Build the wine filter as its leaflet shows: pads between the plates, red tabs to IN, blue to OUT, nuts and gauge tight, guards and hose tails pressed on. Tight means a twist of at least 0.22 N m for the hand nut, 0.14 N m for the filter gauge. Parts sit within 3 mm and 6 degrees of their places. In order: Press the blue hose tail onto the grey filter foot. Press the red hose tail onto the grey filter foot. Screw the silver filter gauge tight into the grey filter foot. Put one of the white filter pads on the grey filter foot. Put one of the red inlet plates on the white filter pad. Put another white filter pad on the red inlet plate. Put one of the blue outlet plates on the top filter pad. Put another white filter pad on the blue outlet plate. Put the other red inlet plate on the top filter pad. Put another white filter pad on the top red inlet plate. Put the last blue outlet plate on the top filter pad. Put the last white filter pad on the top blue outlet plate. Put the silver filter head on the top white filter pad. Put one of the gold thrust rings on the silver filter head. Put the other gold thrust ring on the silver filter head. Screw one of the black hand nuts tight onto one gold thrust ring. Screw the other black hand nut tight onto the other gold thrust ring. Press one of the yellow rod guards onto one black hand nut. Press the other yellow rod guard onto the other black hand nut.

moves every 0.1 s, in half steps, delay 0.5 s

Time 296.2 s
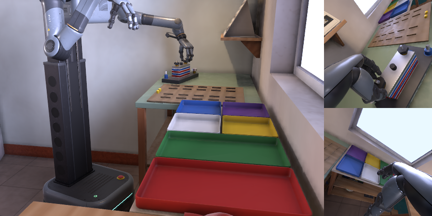C516 R459511570500600498588499453096t517487622i529606623m506607625r482607621e388534591 L535569771499600501437499578043t518483624i526425625m506424625r487458561e438499784

Lt502485496i499509498m500506497r500500498
Lt502481494i499511497m500508496r500500497
Lr500500497
Lt502480495i499513497m500509497r500500497
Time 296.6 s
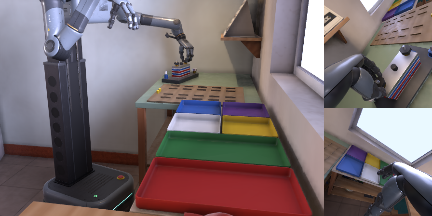C516 R459511570500600498588499453096t517487622i529606623m506607625r482607621e388534591 L535569771500600500433500574027t516476624i525433625m506433625r487460566e437499784

Lr500500497
L500500500500506500500r500500497
L500500500500544500500
L500502500501584501500i499512496r500499497
L500502500501602501500t502478493i499514495m500510496
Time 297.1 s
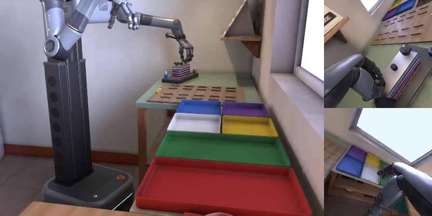C516 R459511570500600498588499453096t517487622i529606623m506607625r482607621e388534591 L535569771500600500433500574025t516475624i525433625m506434624r487460562e437499784

L500500500500598500500t501475492i499515495m500511496r500499498
L500498500500564500500t499473490i499515495m500512495r500499498
Lt496474491i499514496m500512495
Lr500499499
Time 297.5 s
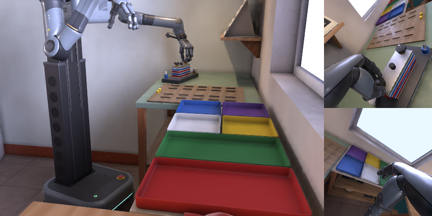C516 R459511570500600498589499453096t517487622i529606623m506607625r482607621e388534590 L535569771500600501459499591025t518475624i525433625m506434625r487459559e445500782

Lt493475491
L503498500500502500500
hold
Lt492475491
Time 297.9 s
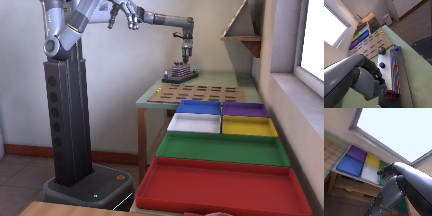C516 R460511570500600498589499453096t517487622i529606623m506607625r482607621e388534591 L534569772500600501505499600022t523473623i525435625m506435624r487458557e458499778

hold
hold
Lt491475491
hold
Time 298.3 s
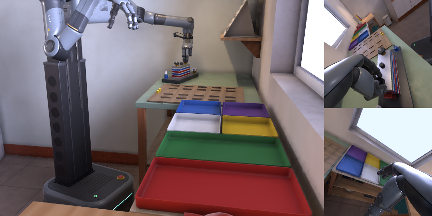C516 R459511570500600498589499453096t517487622i529606623m506607625r482607621e388534591 L534569772499600500504500600022t522473623i525435625m506434624r486457556e458499778

Lt490476491
hold
hold
Lt489476491
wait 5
Lt489475491
hold
Lt492481494i500511497m500510497
L504498499t498493498i500504499m500504499
Lt501500500i500499500m500499500
Lt501501500i500499500
L503498500t499501500i500498500m500498500
Lt499501500i500498500m500498500
Lt498504500i501493500m500495500r500501502
Lt497510500i501490500m500491500r500501505
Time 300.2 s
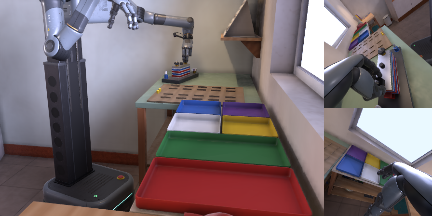C516 R459511570500600498589499453096t517487622i529606623m506607625r482607621e388534591 L534569772499600500504500600025t520474624i525434625m506433625r486457556e458499778

Lt496510499i501493499r500501505
Lt498504500r500501506
L500500503r500501505
Lr500501504
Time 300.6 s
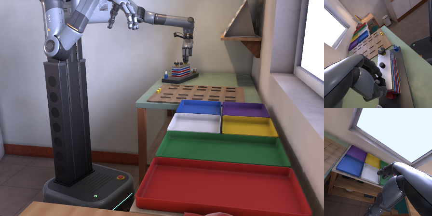C516 R459511570500600498588499453096t517487622i529606623m506607625r482607621e388534591 L535569772500600500505500600030t520477624i526431625m506431625r486457556e459499778

Lt500499500
Lr500500501
hold
hold
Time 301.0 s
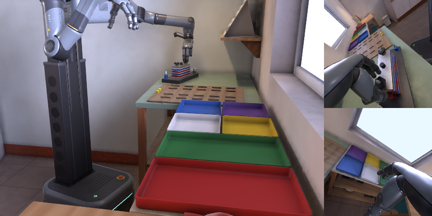C516 R459511570500600498588499453096t517487622i529606623m506607625r482607621e388534591 L535569772500600501506499600047t517486624i526423624m506422625r487459563e459499778

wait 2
L500482500
L499464499
L493454487
L485454470
L476460443
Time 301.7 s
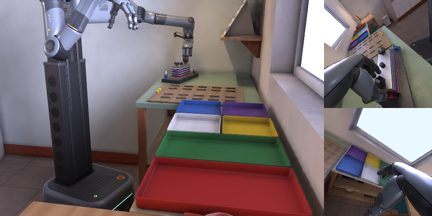C516 R459511570500600498588499453096t517487622i529606623m506607625r482607621e388534591 L535569772500600501505499600046t517484624i526423624m506422625r487460566e459499778

L468472420499498501500e456488520
L463488406
L461496399
L463506397
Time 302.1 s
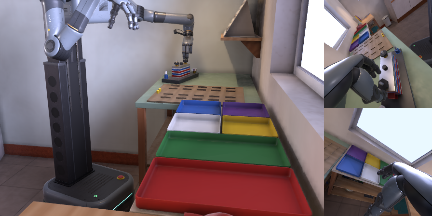C516 R459511570500600498589499453096t517487622i529606623m506607625r482607621e388534591 L534561771500600501505499600046t517484624i526423624m506422625r487460566e455496781

L463512400497498500500t500497500i500502501m500503500
L463516400t500496499i500501500m500502499
L463520400t501488498i500505499m500506498r500500498
L463524400t500498500i500502500m500502500r500500501e496510496
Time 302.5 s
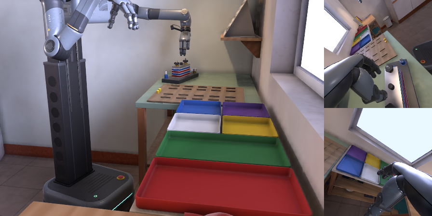C516 R459511570500600498588499453096t517487622i529606623m506607625r482607621e388534590 L527556753499600501504499600046t517484624i526423624m506422625r487460566e446495784

L460526400t500493500i500505500m500504500r500500499
L460524403499498499500t499502501i500500501m500500501r500500501
L463524403t500498500i500504500m500504500
L463526403t500495499
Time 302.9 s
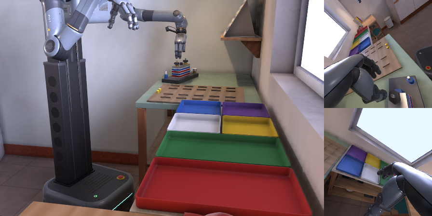C516 R459511570500600498588499453096t517487622i529606623m506607625r482607621e388534590 L519559731499600500504500600040t517481623i526424625m506425624r487460566e442498784

L461528401t501485496i499508498m500508498r500500497
L461526401500498500500t500499500i500501500m500501500r500500501
L463526403t500495499i500504499m500503499r500500499
L463526400t499508502i500498501m500498501r500500502
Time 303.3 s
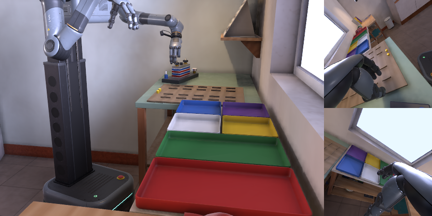C516 R459511570500600498588499453096t517487622i529606623m506607625r482607621e388534591 L511565710500600500503500600032t517476623i526427625m506428624r487460566e443501782

L466528400m500498501
L468528403500498500500
L467530410e501558441
L471534423
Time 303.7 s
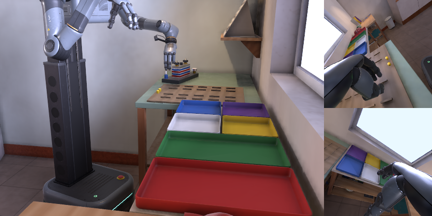C516 R459511570500600498588499453096t517487622i529606623m506607625r482607621e388534591 L503570689499600500502500600019t517469622i525433624m506433624r487460566e447509776

L479538440
L485536459
L491530476
L496516490
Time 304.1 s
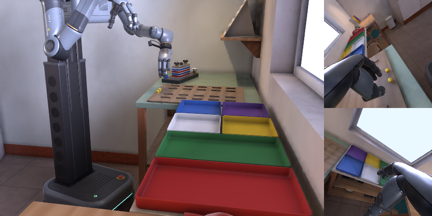C516 R459511570500600498588499453096t517487622i529606623m506607625r482607621e388534591 L495577667499600501501499600026t516474623i525432625m506432624r487460567e450521764

hold
L500500500
L500500500
L500502500
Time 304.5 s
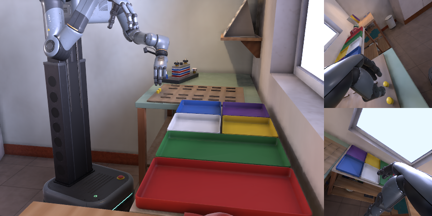C516 R459511570500600498588499453096t517487622i529606623m506607625r482607621e388534590 L491584656499600501501499600027t516475623i525432625m506431625r487460567e450527756

L500510503
L501518504501498499500
L503522503
L503522500
L501520499
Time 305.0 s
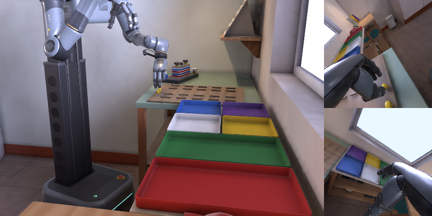C516 R459511570500600498588499453096t517487622i529606623m506607625r482607621e388534591 L491586655499600500501500600027t516475623i525432625m506431625r487460567e450528755

L500518500t500497500i500503500m500503500
L499512501t500495500i500505500m500505500
L499506501i500505500m500505500
L500502500t500496500i500505500m500505500
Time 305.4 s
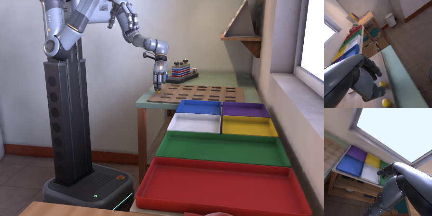C516 R459511570500600498588499453096t517487622i529606623m506607625r482607621e388534591 L491590655500600501500499600027t516475623i525432625m506431625r487460567e449528755

Lt500497500i500505500m500505500
L500500500t500497500i499505500m500505500
L500498500t500496500i499506500m500505500
L500486500t500496500i499506500m500505500
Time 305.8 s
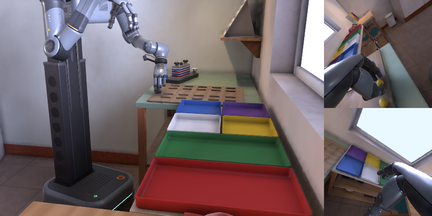C516 R459511570500600498589499453096t517487622i529606623m506607625r482607621e388534591 L491593655500600501500499600019t516471623i525436625m506436625r487460567e449529754

L501474501t500501500i500500499m500506500
L501468501t501491497i500506498m500504498r500500499
L500470500t503480493i499510496m500507495r500500497
L500482500t502479493
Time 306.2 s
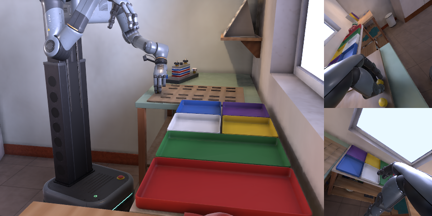C516 R459511570500600498588499453096t517487622i529606623m506607625r482607621e388534591 L491593655500600501500499600010t516468624i525441625m506442625r487460567e449529754

L500494500t502482494r500500497
Lr500500497
Lr500500497
L500498503r500500497
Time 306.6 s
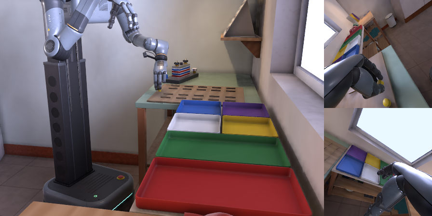C516 R459511570500600498588499453096t517487622i529606623m506607625r482607621e388534591 L491587655500600501500499600007t517467623i524443625m506444624r487460566e450528756

L502482514
L508466531r500499497
L518456557
L525454581t503482494i499511496r500499498e493454559
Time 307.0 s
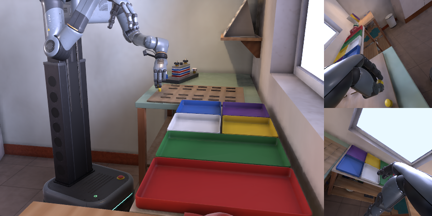C516 R459511570500600498588499453096t517487622i529606623m506607625r482607621e388534591 L492586655500600501500499600006t516466623i524443625m506444624r487460562e450527756

L530460596499500501500t503480493m500508497r500499498
L533468598t503478492i499512495m500509496r500499499
L534470600t504476490i499514494m500510495r500499499
L534470600
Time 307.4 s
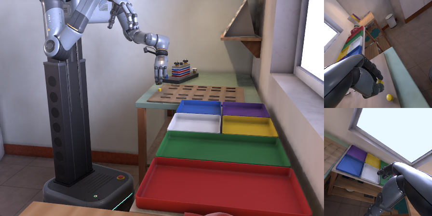C516 R459511570500600498588499453096t517487622i529606623m506607625r482607621e388534591 L493580662500600501500499600006t516466623i524443625m506444624r487459558e450523762

L533468601e479446542
L531468605e474454533
L529468605
L529472603
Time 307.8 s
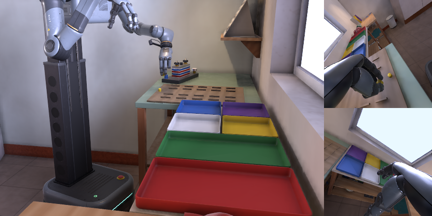C516 R459511570500600498589499453096t517487622i529606623m506607625r482607621e388534591 L500572683500600500500500600006t516465623i524443625m506444624r486458557e447510775

L531474603
L533476604
L533480601
L532484594
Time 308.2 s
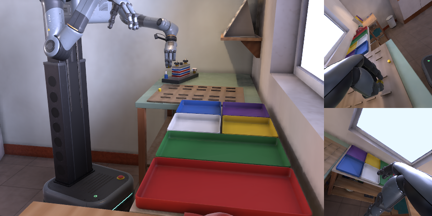C516 R459511570500600498589499453096t517487622i529606623m506607625r482607621e388534591 L507565706500600500500500600005t516465623i524443625m506444624r486457556e442499783

L529490583
L525496570501500501500
L517502553
L510508534
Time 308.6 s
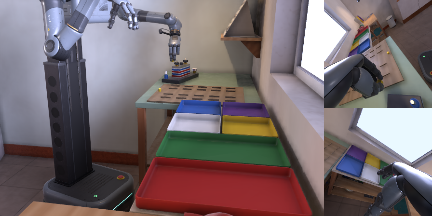C516 R459511570500600498589499453096t517487622i529606623m506607625r482607621e388534591 L514560727500600500500500600005t516465623i524442625m506444624r486457556e438495786

L505510517
L500510506
L499508501
L499506499
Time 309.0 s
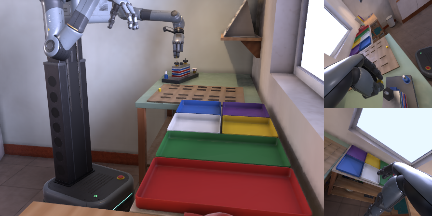C516 R459511570500600498589499453096t517487622i529606623m506607625r482607621e388534591 L519559743499600500500500600005t517465623i524442625m506444624r486457556e439494786

hold
L500500500
hold
hold
